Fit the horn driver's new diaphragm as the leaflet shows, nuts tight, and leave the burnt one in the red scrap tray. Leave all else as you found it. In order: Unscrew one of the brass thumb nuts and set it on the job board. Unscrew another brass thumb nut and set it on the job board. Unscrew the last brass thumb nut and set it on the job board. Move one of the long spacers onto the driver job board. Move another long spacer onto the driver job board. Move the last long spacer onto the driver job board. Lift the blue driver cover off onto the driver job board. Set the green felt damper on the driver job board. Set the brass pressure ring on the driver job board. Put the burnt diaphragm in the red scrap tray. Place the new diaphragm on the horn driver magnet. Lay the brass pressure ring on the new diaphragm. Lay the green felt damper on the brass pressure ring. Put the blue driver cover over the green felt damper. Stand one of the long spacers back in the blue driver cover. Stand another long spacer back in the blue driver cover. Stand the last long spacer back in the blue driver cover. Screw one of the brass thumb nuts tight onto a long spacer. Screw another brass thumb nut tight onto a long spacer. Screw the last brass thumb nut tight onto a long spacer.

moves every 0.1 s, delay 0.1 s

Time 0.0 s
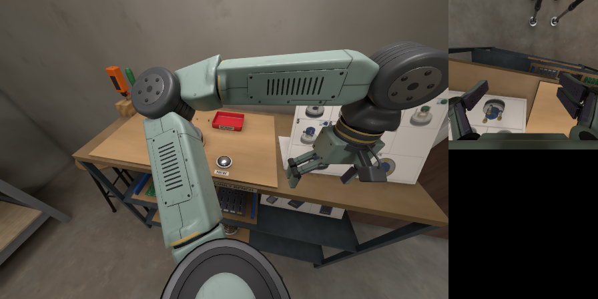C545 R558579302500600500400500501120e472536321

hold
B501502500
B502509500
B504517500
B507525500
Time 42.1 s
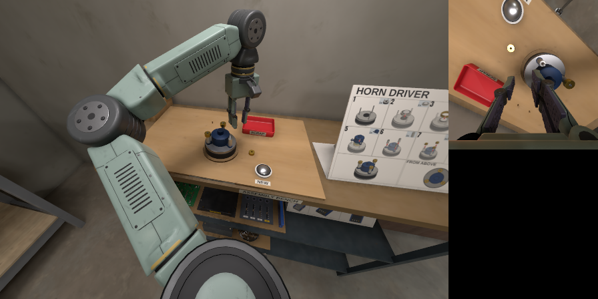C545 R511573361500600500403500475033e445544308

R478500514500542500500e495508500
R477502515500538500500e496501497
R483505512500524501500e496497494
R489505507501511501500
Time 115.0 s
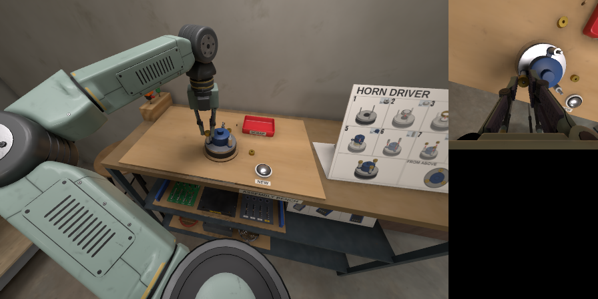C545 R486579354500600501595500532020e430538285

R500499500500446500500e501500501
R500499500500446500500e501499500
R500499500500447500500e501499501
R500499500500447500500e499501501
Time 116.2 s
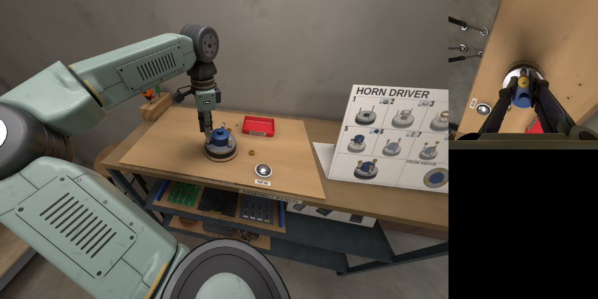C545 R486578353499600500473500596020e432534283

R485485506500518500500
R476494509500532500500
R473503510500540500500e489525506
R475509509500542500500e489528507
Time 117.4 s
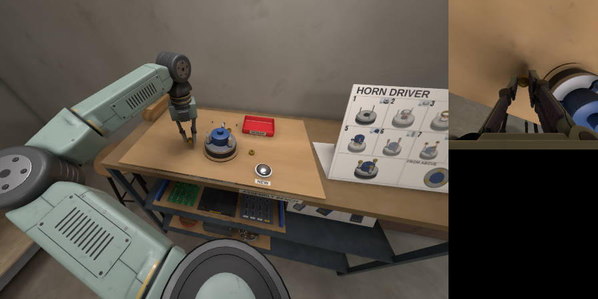C545 R467596360501600500599500516020e423555284

R500517500500511500500e499498497
R500510499e500494496
hold
R500502500500500500514
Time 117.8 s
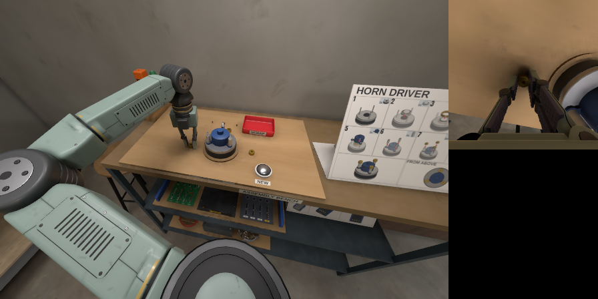C545 R467601361500600500600500506020e423554283

R500502500500500500512
hold
hold
hold
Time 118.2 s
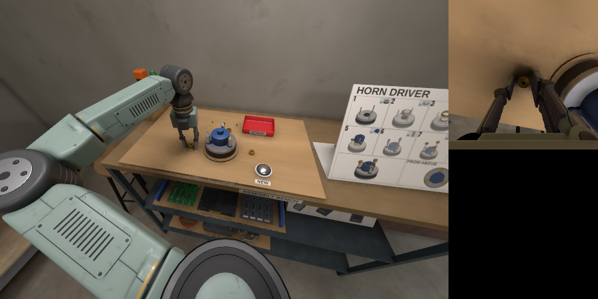C545 R467601360500600500600500506033e423554283

hold
R500488500500503500500
R500475499500509500500
R501470499500523500503
R502470499499537500496
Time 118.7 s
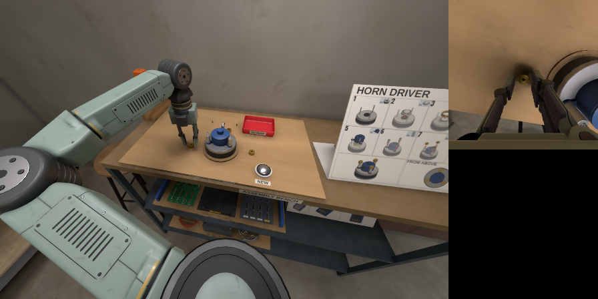C545 R467594360500600500600500496033e424552283

R504472499499544500500e506492506
R507472499500546500492e508484504
R509473498500546500500e507487504
R512474496500546500500
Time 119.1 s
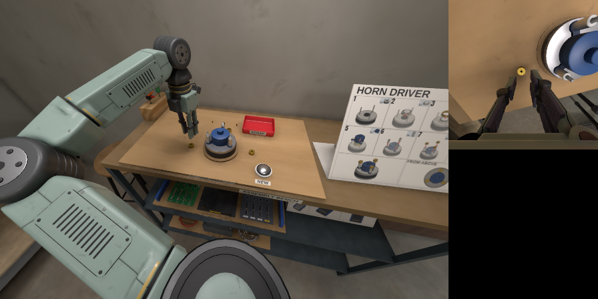C545 R469582360500600499576500435027e427547285

R516479494500545500500e507490505
R520484492500545500497e507489503
R524490491500544500507e505498507
R525497491500539500500e504500507
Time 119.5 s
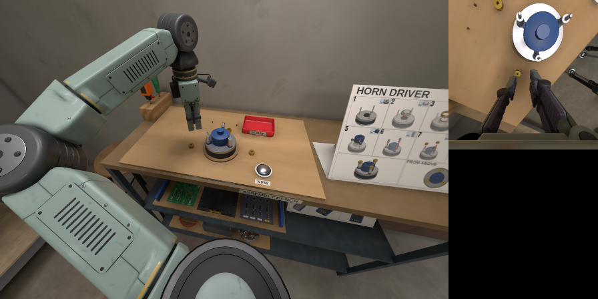C545 R477573357500600500518500402024e429544288

R519503493500525500500e503495502
R511506495500511500500e501494497
R505505497
hold
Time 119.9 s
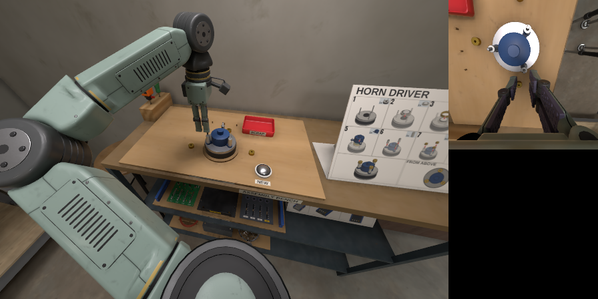C545 R484574354499600500486500401024e430543288

hold
hold
hold
R501509500
R501518499
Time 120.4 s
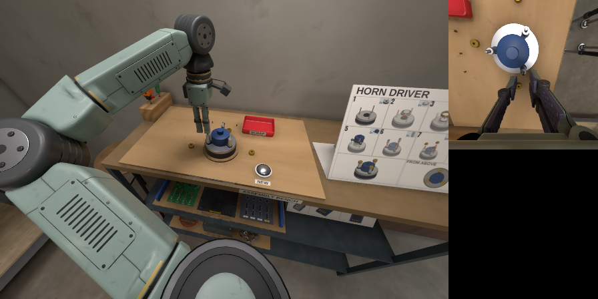C545 R484575354500600500486500401024e430543288

R501521499
R501518500
R500513500
R499508500
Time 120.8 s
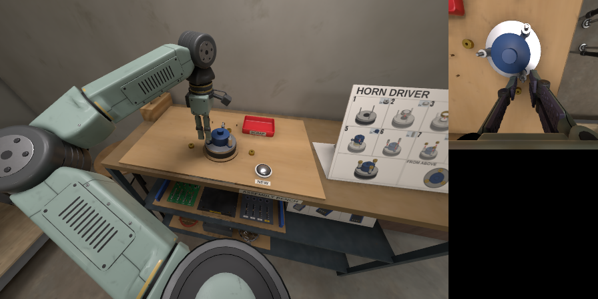C545 R485584354500600500486500401024e428547288

hold
hold
R501500500500500499485
hold
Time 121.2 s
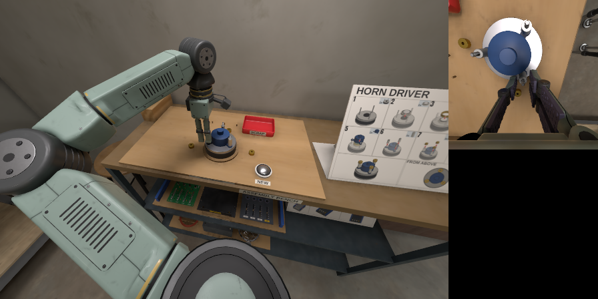C545 R485585354500600500486500401024e427548288

hold
hold
hold
hold
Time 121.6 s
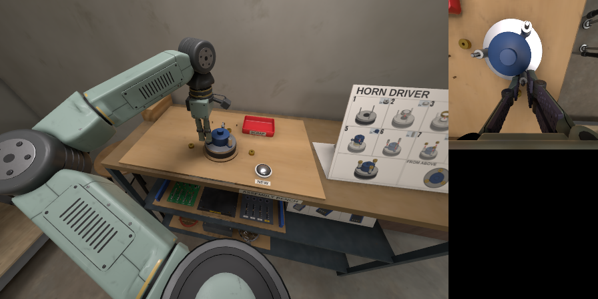C545 R485585354500600500486500401014e427548288

hold
hold
hold
hold
R500489500
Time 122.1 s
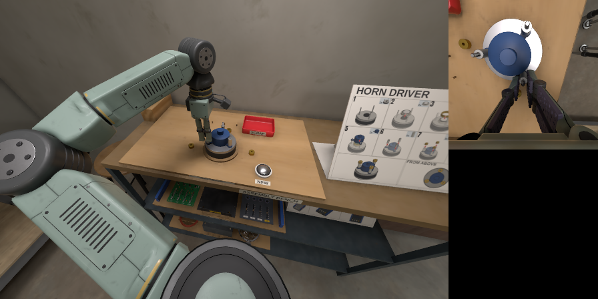C545 R485585354500600500486500401014e427548288

R500478500
R500471500
R499471502
R495477509500495501500
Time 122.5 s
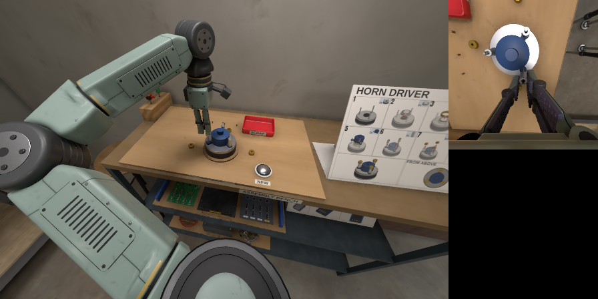C545 R485574354501600500486500401014e430543288

R491485518500489501500
R487495526500482500500
R484502531500475500500
R484511530501474500500
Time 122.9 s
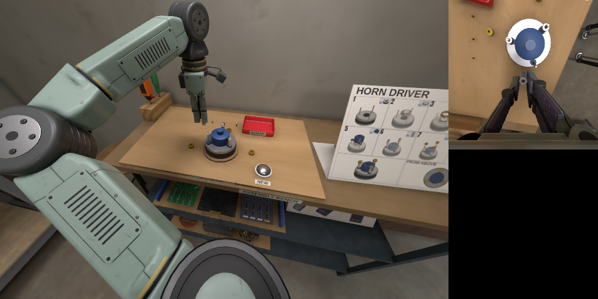C545 R479571364501600499512499401014e434539292

R486518526501474501500
R489527521501473501500
R491534516501472501500
R493539512501470500500
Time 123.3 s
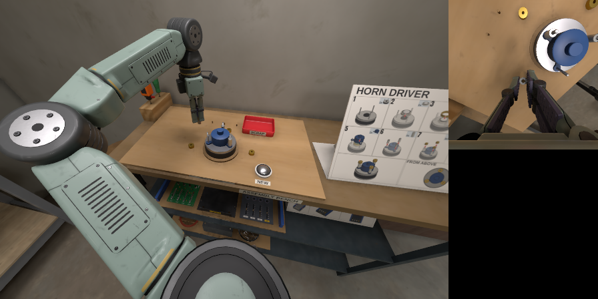C545 R474582374500600499551500414014e435542296

R496538508501472500500
R498532504500481500500
R499524501500490500500
R499515500
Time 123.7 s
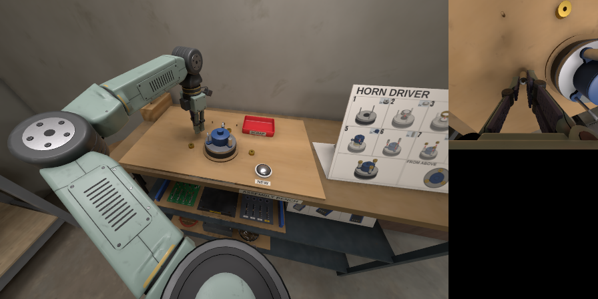C545 R473596376500600499574500433014e433546296

R500508500
R500504499500500500500
R500502499500500500514
R500501499500500500510
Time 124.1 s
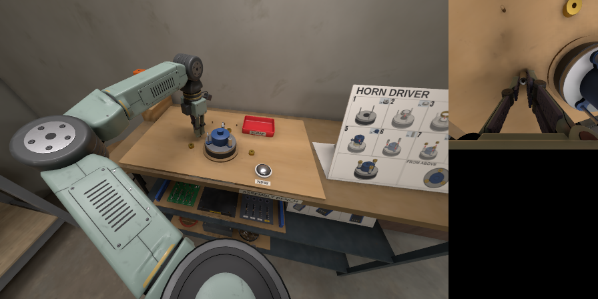C545 R473598376500600500575500434014e433547296

hold
hold
hold
hold
R500489501
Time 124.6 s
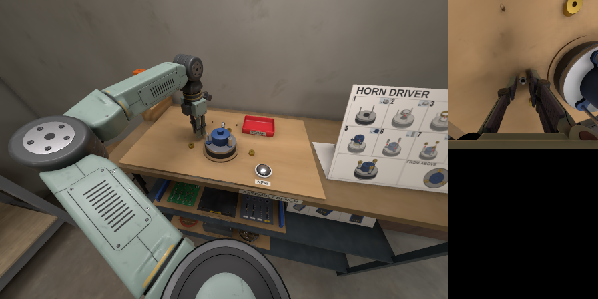C545 R473598376500600500575500434024e433547296

R501477500500498500500
R503469499500489500500
R505466498500480500500
R510467497499475500500e510486502
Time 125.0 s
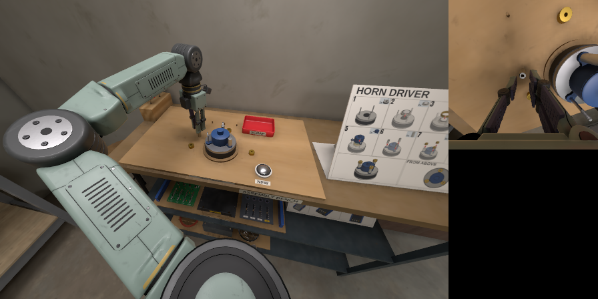C545 R473590376500600500579500439024e435543296

R514471496500474500500e509491504
R519478496500474500500
R523483495500474500500e510492506
R529488494500473500500e509497509
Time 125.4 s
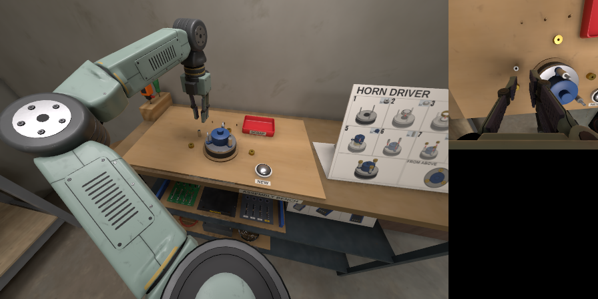C545 R481576374500600500598500479024e440536297

R532493494500472500500e510495508
R533497493499473500500e509499510
R532501492499477500500e508502510
R522505495500486499500e504502506
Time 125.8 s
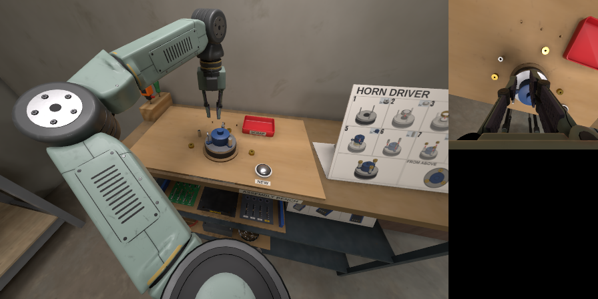C545 R494573371500600500598500519024e444536301

R511506498500495499500
R504504499
R502502499500500500500
hold
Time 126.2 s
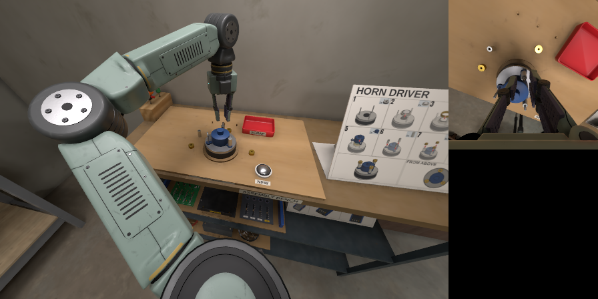C545 R499575370500600500596500527024e444536302

hold
hold
R500509501
R500518502
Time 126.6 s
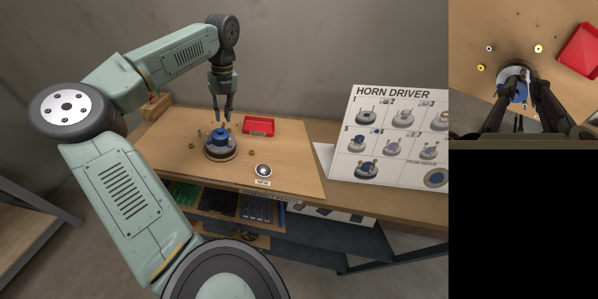C545 R499576370500600500596500527024e444536302

R500520502
R500517501
R500513500
R500508500
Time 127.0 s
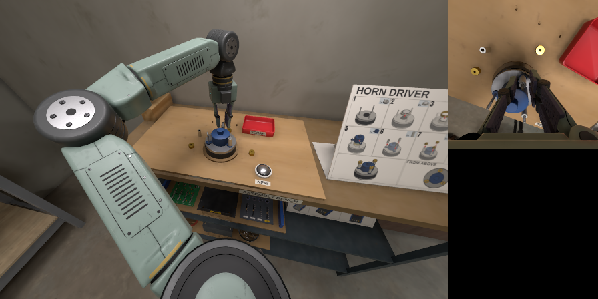C545 R499584371500600500596500527024e442540303

hold
hold
R500500500500500500484
hold
hold
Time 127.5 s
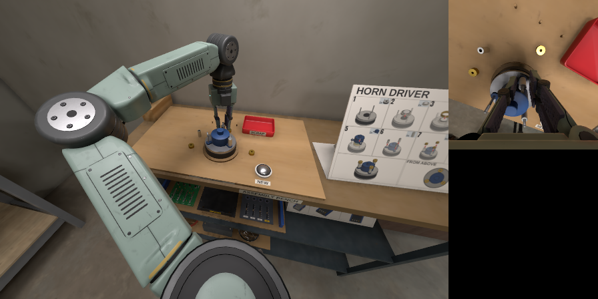C545 R499585371500600500596500527022e442540303

hold
hold
hold
hold
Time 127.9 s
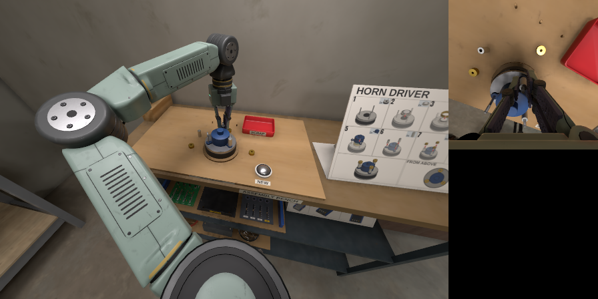C545 R499585371500600500596500527013e442540303

hold
hold
hold
R500489500
R500478500
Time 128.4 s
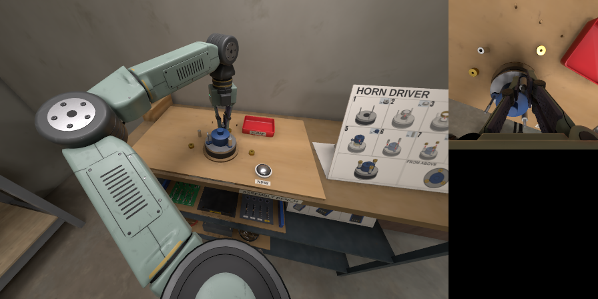C545 R499585371500600500596500527013e443539302

R500471500
R499470501
R495477507
R490485515
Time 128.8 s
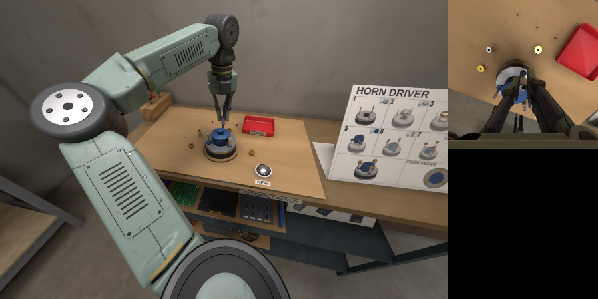C545 R499572371500600500596500527013e446535302

R485495522
R483503526
R483512525
R486519521
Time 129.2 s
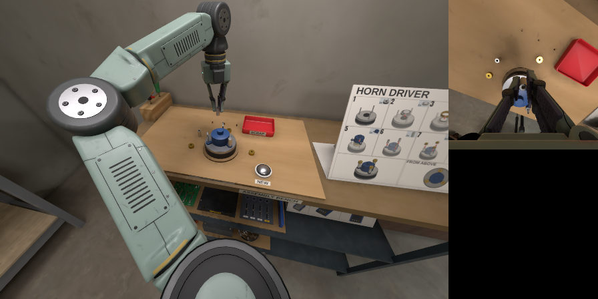C545 R493571379500600499596500527013e448536306

R489527516
R492533512
R494538509
R497539506
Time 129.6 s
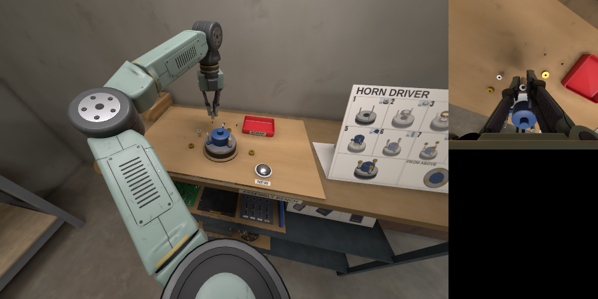C545 R488584387500600499596500527013e447544310

R499531503
R500523501
R499513500
R500509500
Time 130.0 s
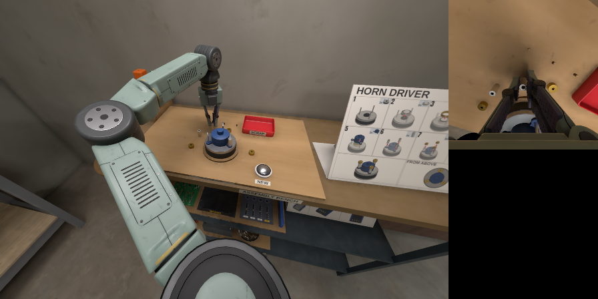C545 R487596389500600500596500527013e445549310

R500504500
R500501500500500500514
R500500500500500500510
hold
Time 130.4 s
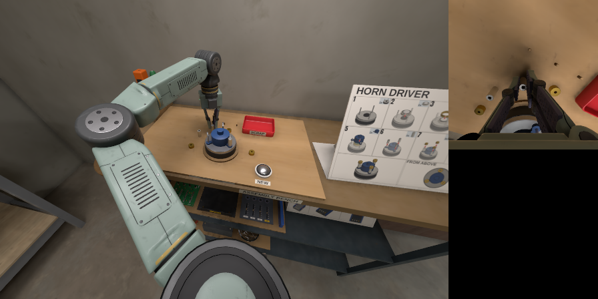C545 R487598389500600500596500527017e444549310

hold
hold
hold
R500489500
R500477499
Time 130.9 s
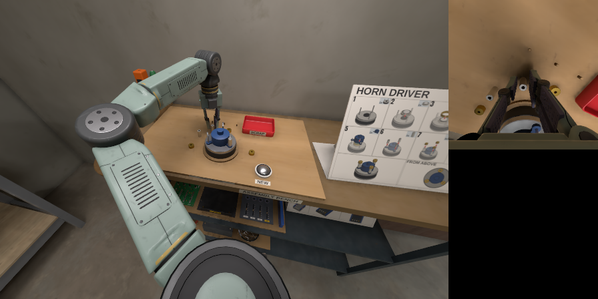C545 R487598389500600500596500527023e445548310

R501467496
R503464493500499500500
R506466488500498500500
R509471483500498500500
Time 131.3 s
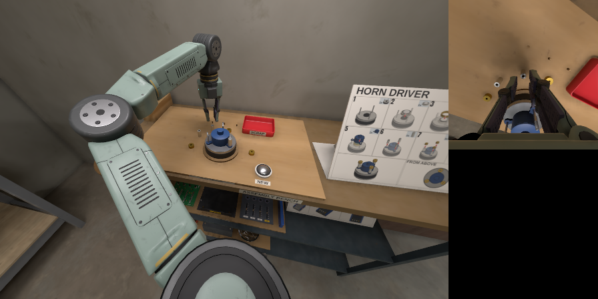C545 R488585387500600500596500527023e447543309

R511478477500497500500
R513482472
R516488465500498500500
R519494460499497500500e489495484
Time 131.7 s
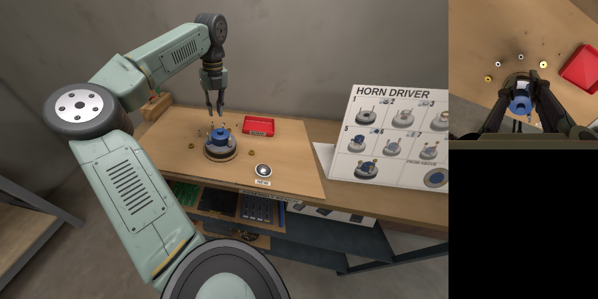C545 R493574376500600501595500531023e444535301

R522498455499497500500e486506489
R523500455499497500500e487507490
R519502460499497500500e491500489
R516503466e494497490
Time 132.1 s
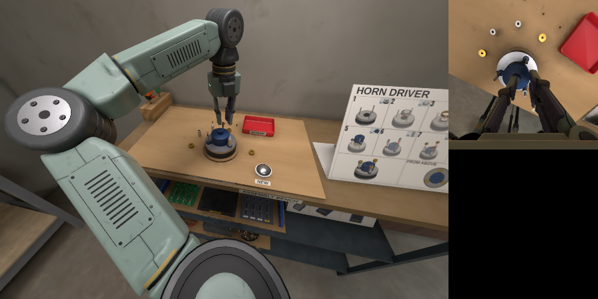C545 R503573357499600501594500535023e439536296

R511505478499499499500
R506506489
R503505495
hold
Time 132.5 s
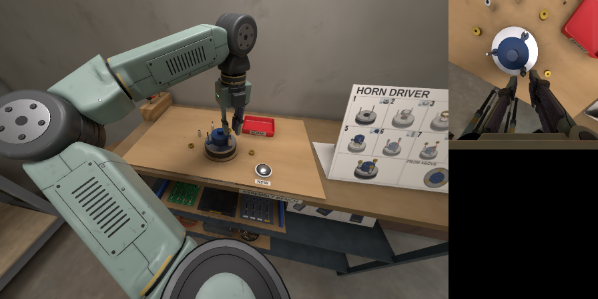C545 R507575348500600501593500537023e438536294

hold
hold
hold
R500509500
R499518500
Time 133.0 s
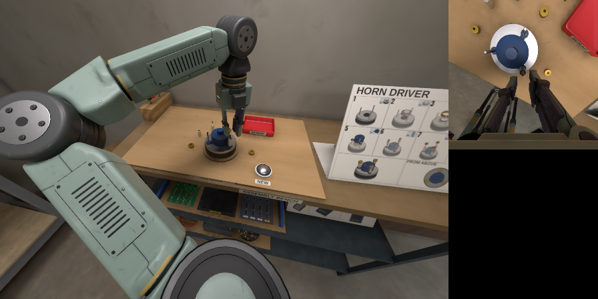C545 R507575348500600500593500537023e437536294

R499520500500500501500
R500518500
R501513500
R500507500
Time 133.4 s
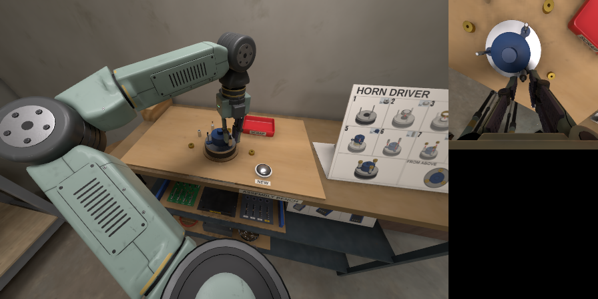C545 R507584348499600500593501537023e436539295

R500503500
hold
hold
R500500500500500500485
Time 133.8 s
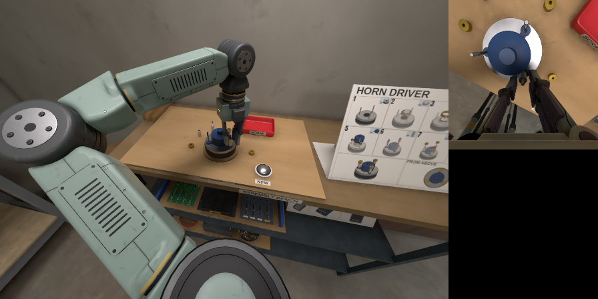C545 R507585348499600500593500537023e436539295

hold
hold
hold
hold
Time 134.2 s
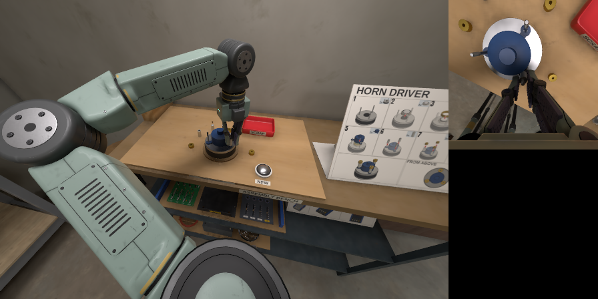C545 R507585348499600500593501537013e436539294

hold
hold
hold
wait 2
R500490500
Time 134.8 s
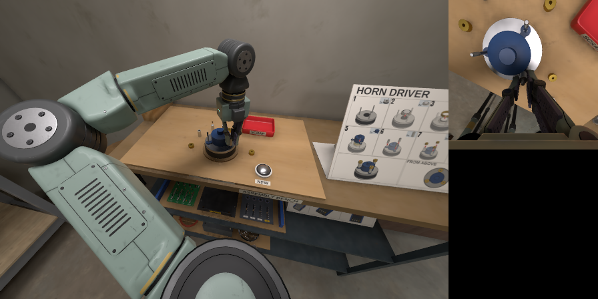C545 R507585348499600500593500537013e436539294

R500479500
R501473500
R502472500
R509476502
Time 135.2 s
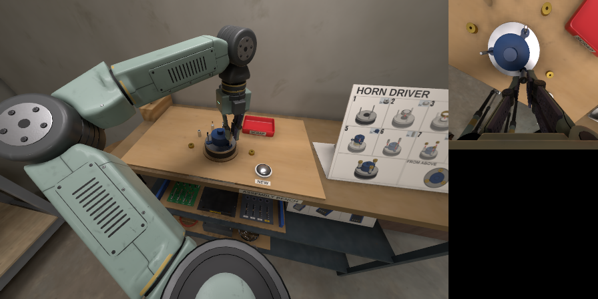C545 R507576348499600500593501537013e438535294

R518483504e514494513
R532491507e521504528
R543498509e528506534
R546505510
